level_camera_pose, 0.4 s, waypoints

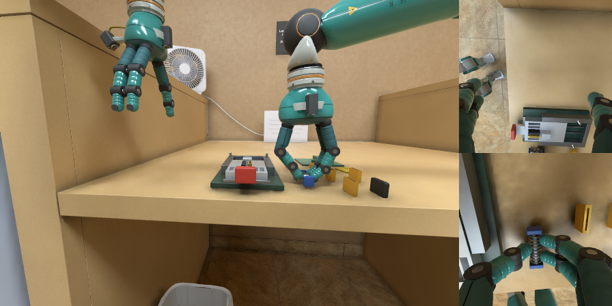R 140 83 335, 6 100 0, 99 -6 -12, 9, tips 0 -13 145, 12 13 146, -12 13 146. L -143 -36 351, 0 100 0, 12 0 99, 126, tips 0 75 145, 12 -74 147, -12 -74 147. Head -18 8. Camera 965, 0 14 99, 100 0 0
R535521334506600500599494488009t500500500i500500500m500500500 L464491338500600500512500599126t500500500i500500500m500500500 E500500

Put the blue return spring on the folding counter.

R535522334505600500599495488009t500499500i500501500m500501500
